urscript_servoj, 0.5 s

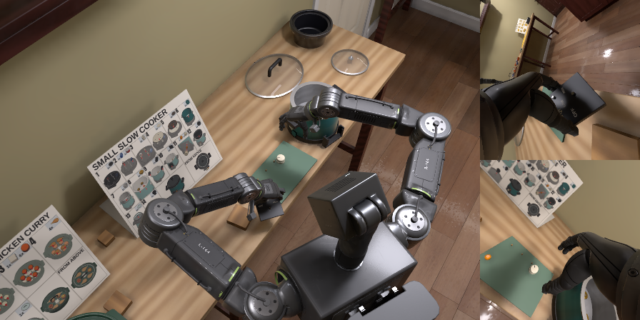R joints 101 56 -94 103 85 -58 20, 562 -200 200, 0 0 -100, 87 50 0, 70, tips 13 -2 104, 20 81 105, 6 81 106, -9 34 55, -19 34 49. L joints 106 29 -118 116 87 -26 -18, 434 -27 93, 30 -5 -95, 18 98 1, 76, tips 12 5 105, 20 -84 105, 6 -83 105, -8 -34 48, -18 -35 44. Torso joints 734. Base. Camera -250 439 1399, 53 -29 -80, -48 -88 0
servoj([1.7567, 0.9842, -1.6397, 1.7982, 1.4863, -1.0170, 0.3417]) # right
rq_move(32) # right
set_thumb([0.013, -0.002, 0.104]) # right
set_index([0.020, 0.081, 0.105]) # right
set_middle([0.006, 0.081, 0.106]) # right
set_ring([-0.009, 0.034, 0.055]) # right
set_little([-0.019, 0.034, 0.049]) # right
servoj([1.8413, 0.5023, -2.0673, 2.0212, 1.5138, -0.4491, -0.3194]) # left
rq_move(15) # left
set_thumb([0.012, 0.005, 0.105]) # left
set_index([0.020, -0.084, 0.105]) # left
set_middle([0.006, -0.083, 0.105]) # left
set_ring([-0.008, -0.034, 0.048]) # left
set_little([-0.018, -0.035, 0.044]) # left
set_torso([0.734])
set_base([0.000, 0.000, 0.0000])

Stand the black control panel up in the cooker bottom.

set_thumb([0.012, -0.003, 0.104]) # right
set_middle([0.005, 0.081, 0.106]) # right
set_ring([-0.009, 0.034, 0.056]) # right
set_little([-0.018, 0.034, 0.049]) # right
servoj([1.6161, 0.5082, -1.8872, 2.2764, 0.4926, -0.7469, 0.2654]) # left
rq_move(63) # left
set_thumb([0.013, -0.016, 0.106]) # left
set_index([0.019, -0.071, 0.107]) # left
set_middle([0.005, -0.073, 0.105]) # left
set_ring([-0.009, -0.035, 0.047]) # left
set_little([-0.018, -0.035, 0.042]) # left
set_base([0.000, 0.000, -0.0001])
